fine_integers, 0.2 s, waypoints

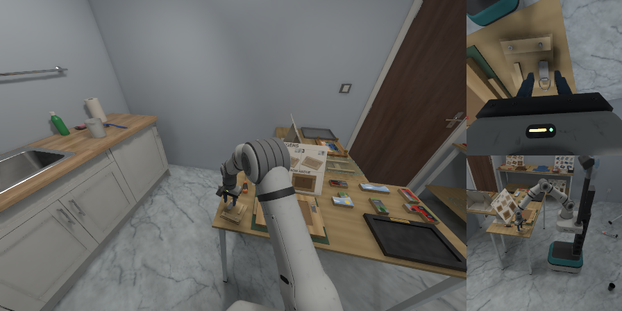R 566 284 852, -1 -1 -100, 27 96 -1, 42. Base. Camera 11 166 1531, 82 15 -55, 18 -98 0
56566,28366,85193,-4342,-31064,111,4199,0,0,0

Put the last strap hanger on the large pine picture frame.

56531,28343,83464,-4338,-31073,56,4199,-17,0,1
